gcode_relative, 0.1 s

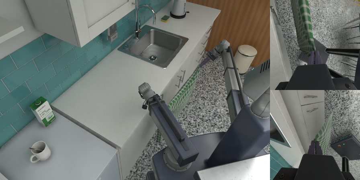R 790 -335 37, 9 54 -84, -78 -48 -39, 2. L 414 123 37, -19 -51 -84, -70 -52 48, 2. Camera -328 482 1123, 66 -15 -74, -22 -98 0

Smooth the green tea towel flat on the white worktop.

T1 G91 G1 X-3.9 Y5.7 Z-0.4 A0.1 B0.4 C0.2 S0.0
T2 G91 G1 X-2.4 Y7.3 Z0.1 A1.2 B2.2 C2.9 S0.0
